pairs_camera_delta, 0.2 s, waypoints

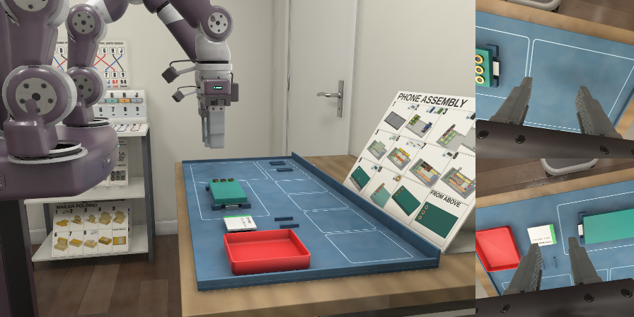R -45 -37 788, 0 97 23, -18 -22 96, 38. L -86 -54 1143, 0 97 23, -18 -23 96, 61. Base. Camera 324, -1 -97 -22

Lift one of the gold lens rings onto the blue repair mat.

R: position x=+8 y=+11 z=-14 rotation rx=-0.4 ry=+0.0 rz=+0.1 grip=-10 | L: position x=+6 y=+10 z=-28 rotation rx=-0.4 ry=+0.0 rz=+0.0 grip=-6 | base forward=+0 left=+0 turn_left=+0.0
